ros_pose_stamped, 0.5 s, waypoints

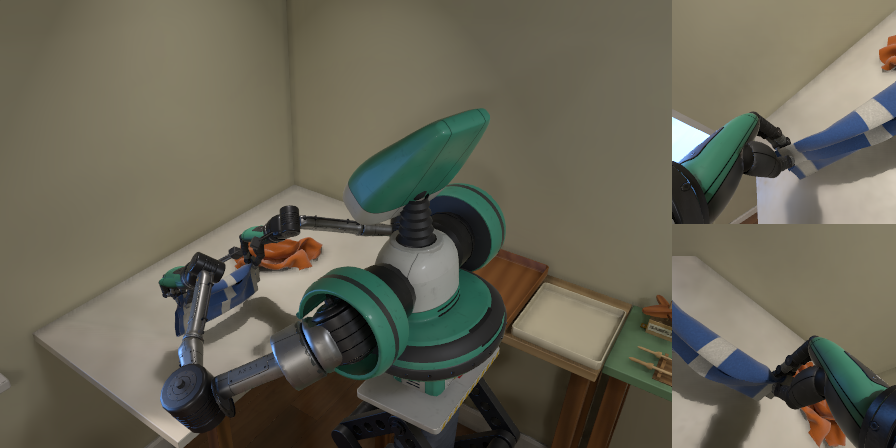R 580 -77 146, 19 0 -98, 98 0 19, 3, tips 16 32 124, 25 48 125, 6 51 125, -10 43 56, -22 42 50. L 584 154 155, 19 -1 -98, -98 6 -19, 3, tips 15 -37 126, 23 -55 126, 7 -56 126, -10 -43 56, -22 -41 51. Base. Camera -424 848 1072, 52 -68 -51, -79 -61 0
right_pose: {position: {x: 0.5804, y: -0.0765, z: 0.1460}, orientation: {x: 0.704, y: 0.704, z: 0.066, w: 0.065}}
right_gripper: {position: 0.0031}
right_thumb: {thumb_x: 0.0161, thumb_y: 0.0316, thumb_z: 0.1245}
right_index: {index_x: 0.0252, index_y: 0.0484, index_z: 0.1252}
right_middle: {middle_x: 0.0060, middle_y: 0.0509, middle_z: 0.1246}
right_ring: {ring_x: -0.0101, ring_y: 0.0431, ring_z: 0.0559}
right_little: {little_x: -0.0218, little_y: 0.0419, little_z: 0.0504}
left_pose: {position: {x: 0.5844, y: 0.1544, z: 0.1545}, orientation: {x: -0.681, y: 0.726, z: -0.069, w: 0.066}}
left_gripper: {position: 0.0033}
left_thumb: {thumb_x: 0.0151, thumb_y: -0.0369, thumb_z: 0.1257}
left_index: {index_x: 0.0234, index_y: -0.0546, index_z: 0.1264}
left_middle: {middle_x: 0.0067, middle_y: -0.0557, middle_z: 0.1259}
left_ring: {ring_x: -0.0101, ring_y: -0.0433, ring_z: 0.0556}
left_little: {little_x: -0.0218, little_y: -0.0413, little_z: 0.0508}
base: {forward: 0.0000, left: 0.0000, turn_left: 0.000}

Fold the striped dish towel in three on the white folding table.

right_pose: {position: {x: 0.5894, y: -0.0772, z: 0.1637}, orientation: {x: 0.704, y: 0.703, z: 0.070, w: 0.073}}
right_gripper: {position: 0.0000}
right_thumb: {thumb_x: 0.0170, thumb_y: 0.0511, thumb_z: 0.1178}
right_index: {index_x: 0.0211, index_y: 0.0395, index_z: 0.1218}
right_middle: {middle_x: 0.0054, middle_y: 0.0439, middle_z: 0.1209}
right_ring: {ring_x: -0.0107, ring_y: 0.0425, ring_z: 0.0557}
right_little: {little_x: -0.0215, little_y: 0.0419, little_z: 0.0504}
left_pose: {position: {x: 0.5878, y: 0.1547, z: 0.1717}, orientation: {x: -0.681, y: 0.725, z: -0.076, w: 0.070}}
left_gripper: {position: 0.0000}
left_thumb: {thumb_x: 0.0172, thumb_y: -0.0604, thumb_z: 0.1168}
left_index: {index_x: 0.0211, index_y: -0.0432, index_z: 0.1221}
left_middle: {middle_x: 0.0057, middle_y: -0.0457, middle_z: 0.1209}
left_ring: {ring_x: -0.0102, ring_y: -0.0436, ring_z: 0.0554}
left_little: {little_x: -0.0214, little_y: -0.0413, little_z: 0.0508}
base: {forward: -0.0002, left: 0.0000, turn_left: 0.000}
